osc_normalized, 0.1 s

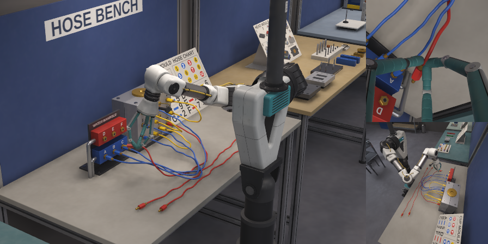R 541 7 148, 21 19 -96, -43 90 9, 0, tips 0 -12 197, 2 1 198, -5 2 195. Base. Camera -831 1565 1159, 54 -74 -40, -80 -60 0

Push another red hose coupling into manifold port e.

[0.046, -0.031, 0.014, 0.018, -0.011, -0.109, 0.49, 0.000, 0.000, 0.000, 0.000, 0.000, 0.000, 0.000, 0.000, 0.000, 0.000, 0.000, 0.000]
